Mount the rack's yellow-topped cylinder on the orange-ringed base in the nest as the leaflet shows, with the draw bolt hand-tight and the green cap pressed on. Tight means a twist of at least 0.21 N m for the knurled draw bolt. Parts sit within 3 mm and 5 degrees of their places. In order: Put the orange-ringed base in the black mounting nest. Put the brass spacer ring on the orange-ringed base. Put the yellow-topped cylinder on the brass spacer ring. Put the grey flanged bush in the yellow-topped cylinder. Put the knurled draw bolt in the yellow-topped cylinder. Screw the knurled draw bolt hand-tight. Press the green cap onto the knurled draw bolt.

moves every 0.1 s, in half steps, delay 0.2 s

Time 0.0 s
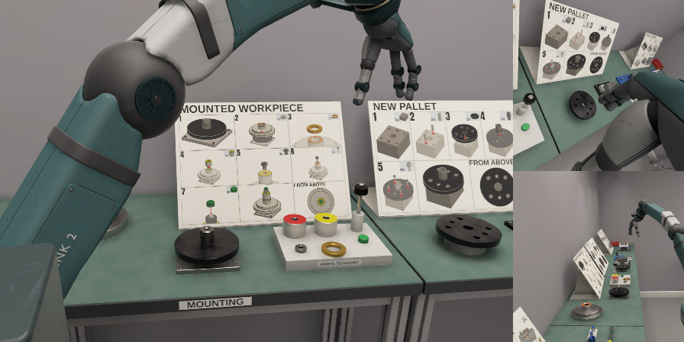C520 R553528432499600501579500561096t515488623i521606624m504606625e471516361

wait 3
Re497490497
hold
Re492482494
Re491476493
R500500500e491472493
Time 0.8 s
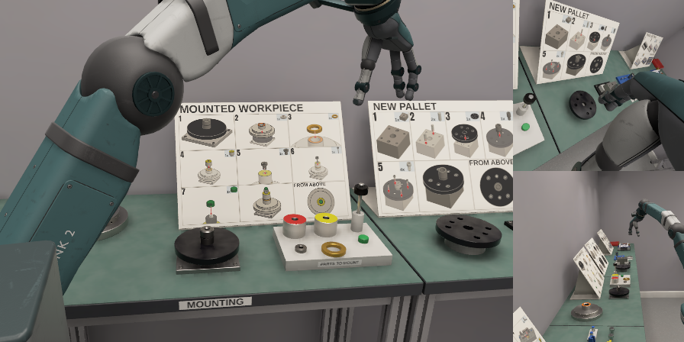C520 R553528432499600501579500561096t515488623i521606624m504606625e470514361

Re491474493
R500502500e491472493
Re489468491
Re489466491
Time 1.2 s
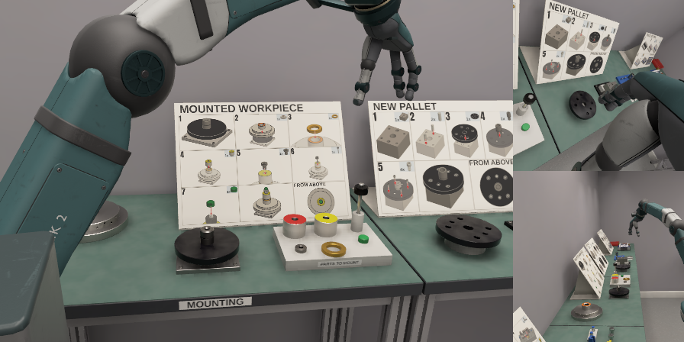C520 R553528432499600501579500561096t515488623i521606624m504606625e468508359

Re491464493
Re491462493
Re491460493
Re492460494
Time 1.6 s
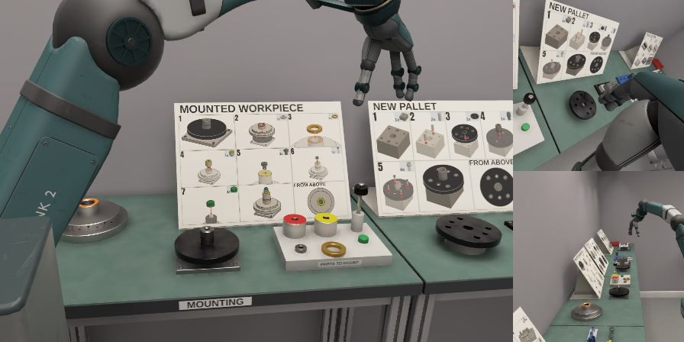C520 R553528432499600501579500561096t515488623i521606624m504606625e466500357

Re492458494
Re494456494
Re494456496
Re494456496
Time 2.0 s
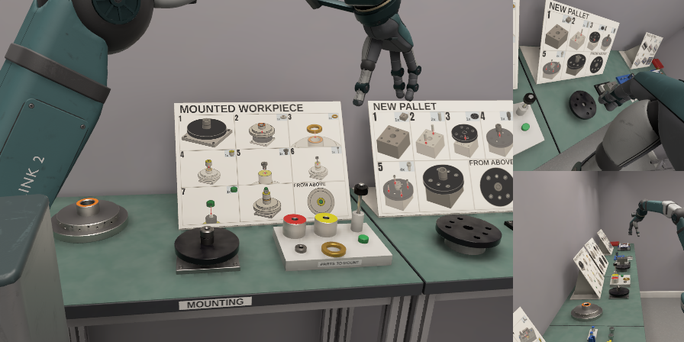C520 R553528432499600501579500561096t515488623i521606624m504606625e465491356

Re497456497
Re497456497
Re497458499
Re499460498
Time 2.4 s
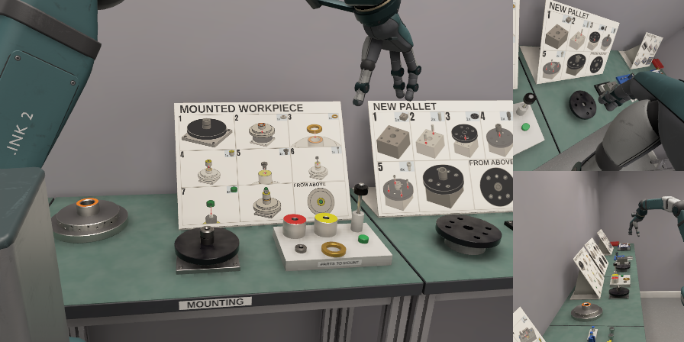C520 R553528432499600501579500561096t515488623i521606624m504606625e464481356

Re500460500
R500500500e500460500
Re501460502
Re503460501
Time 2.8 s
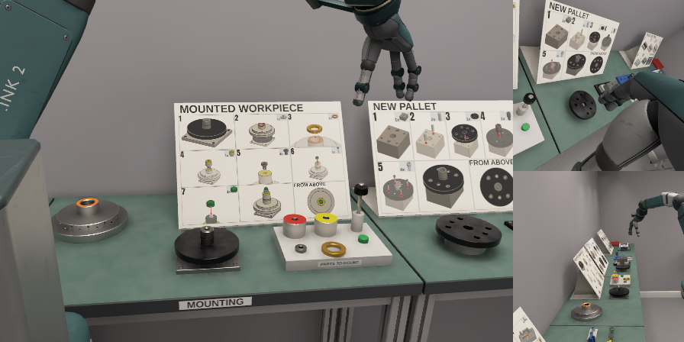C520 R553528432499600501579500561096t515488623i521606624m504606625e464472356

Re503460503
Re503460503
Re503462503
Re505464502
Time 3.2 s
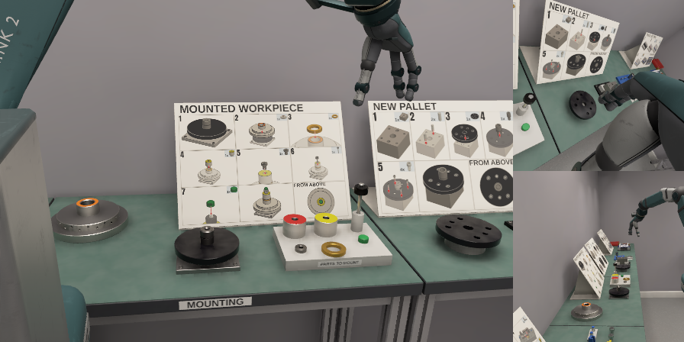C520 R553528432499600501579500561096t515488623i521606624m504606625e464463356

Re506464504
Re506464504
Re506464504
Re506464506
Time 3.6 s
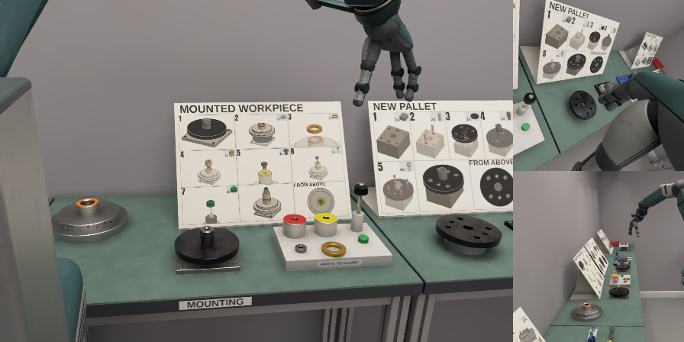C520 R553528432499600501579500561096t515488623i521606624m504606625e466456357

Re508464506
Re508464506
Re509466507
Re509466507
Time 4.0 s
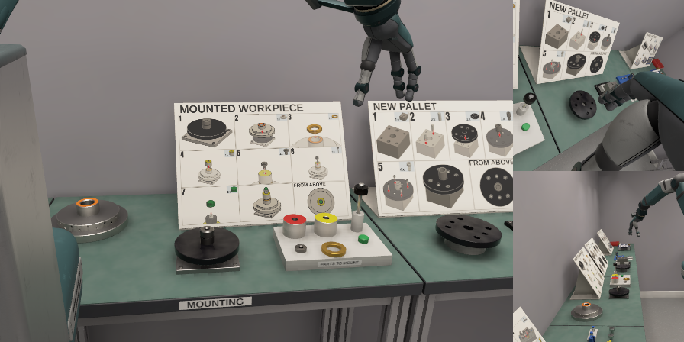C520 R553528432499600501579500561096t515488623i521606624m504606625e467448358

Re509466507
R500498500e509468507
Re509472507
Re508478506
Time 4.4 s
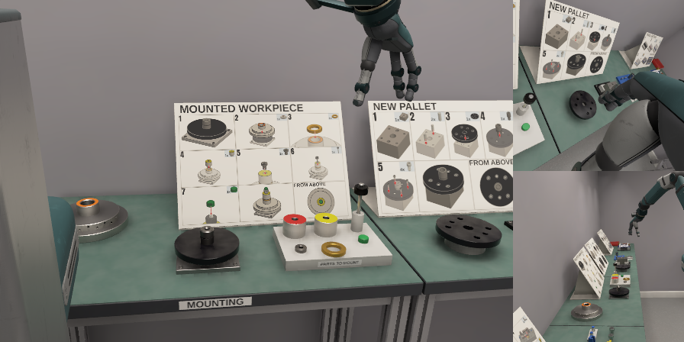C520 R553528432499600501579500561096t515488623i521606624m504606625e470440360

Re506480506
Re506482504
Re506484504
Re506486504
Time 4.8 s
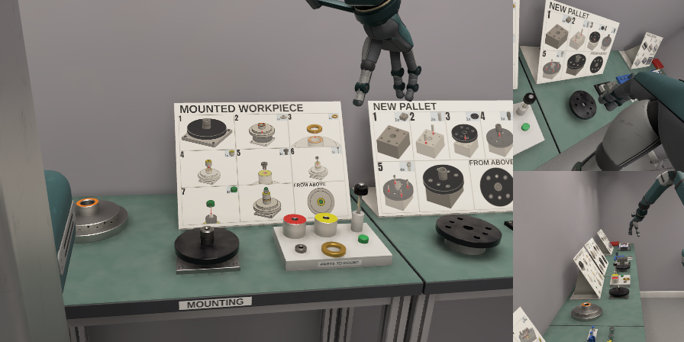C520 R553528432499600501579500561096t515488623i521606624m504606625e471436361

hold
Re503490503
hold
hold
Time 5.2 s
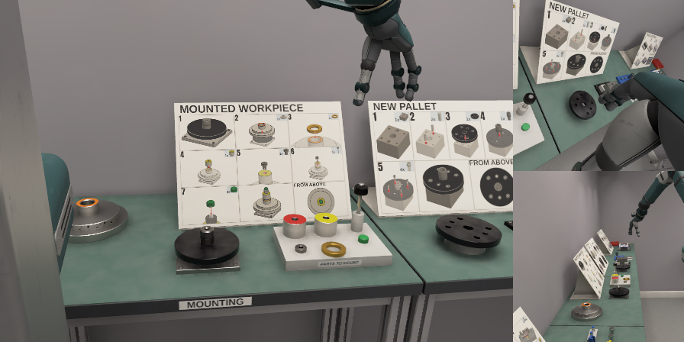C520 R553528432499600501579500561096t515488623i521606624m504606625e472434362

Re501496502
hold
hold
hold
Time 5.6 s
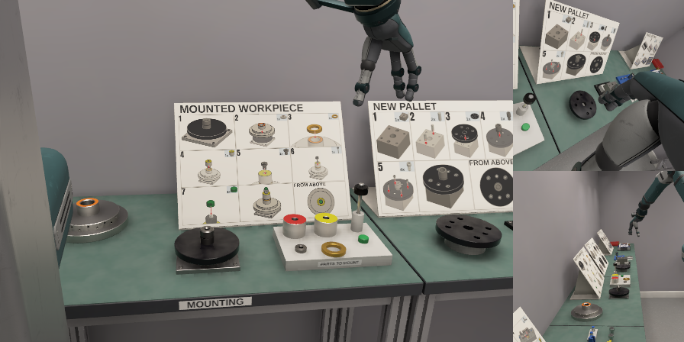C520 R553528432499600501579500561096t515488623i521606624m504606625e473433363

hold
hold
hold
Ri501500500m501500500
Ri502500500m502500500
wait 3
Ri501500500
hold
R496500499t500505501i500493501m500494500
R473508503500496500500t500511501i500485501m500488500
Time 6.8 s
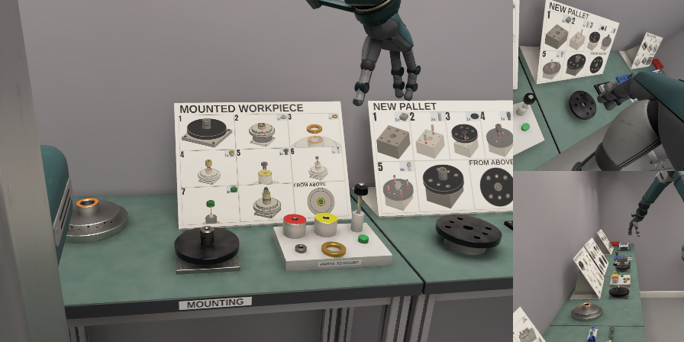C520 R553528432499600501579500561096t515488623i524605624m506606625e473433363

R446516508498492501500t500513501i500486501m500488500
R422522514497488503500t500513500i500489500m501488500
R407528517497486503500t500506500i500496500m501495500
R403530519497484503500t500506500i500496500m500495500
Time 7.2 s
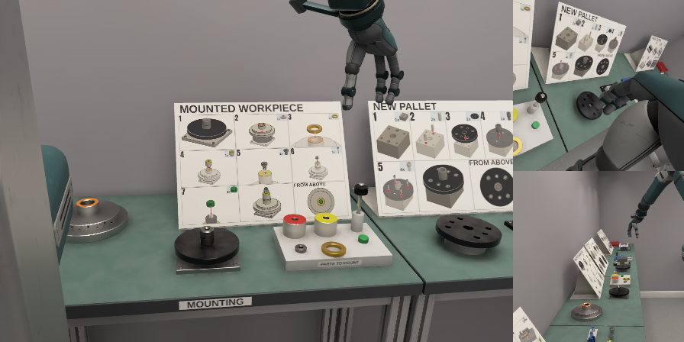C520 R540532434498600499574502567072t515503624i524589626m506592625e469430362

R400530517496484506500t500504500i500499500m500499500
R398530518496482506500t500514500i500495500m500494500
R399532520495482504500t500505500i500498500m500497500
R397532521495480504500t501514499i500493500m500492499
